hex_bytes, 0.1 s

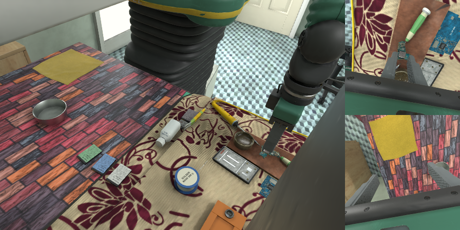R -390 231 678, 0 100 0, 82 0 -57, 110. L 265 433 372, 0 100 0, -56 0 -83, 23. Camera 478, 4 69 72, 100 -5 0

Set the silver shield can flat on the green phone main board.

80080080080080080000080380471D800800800C9F
